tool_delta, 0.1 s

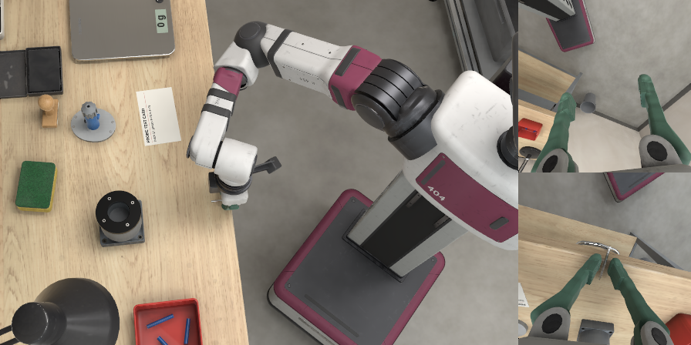R 86 1339 442, 0 100 0, 13 0 -99, 13. L 598 1092 54, 0 100 0, 80 0 -61, 100. Camera 1354, 10 93 35, 99 -11 0

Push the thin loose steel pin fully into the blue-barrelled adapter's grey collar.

R503500500500496500500 L500500500
